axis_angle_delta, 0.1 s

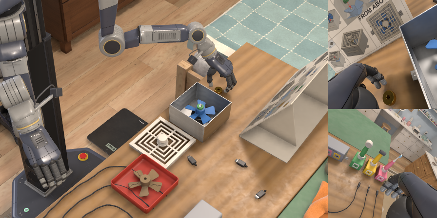R 385 -356 304, 0 0 -100, 96 -29 0, 62, tips 14 8 125, 21 85 125, 4 86 125, -12 86 122, -28 88 109. L 450 431 28, 0 0 -100, -98 -20 0, 47, tips 15 -16 125, 23 -77 125, 6 -78 125, -10 -41 66, -21 -39 60. Base. Camera 1098 -906 1465, -38 57 -73, 82 58 2

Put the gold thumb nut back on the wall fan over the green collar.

right position: 0.0 0.0 0.0; gripper: 6.2; thumb: 0.0 0.0 0.0; index: 0.0 0.0 0.0; middle: 0.0 0.0 0.0; ring: 0.0 0.0 0.0
left position: -0.1 0.0 -1.0; rotation: 0.33 -0.24 0.91 0.2; gripper: 4.2; thumb: 0.0 -0.3 0.0; index: 0.0 0.2 0.0; middle: 0.0 0.2 0.0; little: 0.0 0.0 0.0
base: 0.0 0.0 0.0
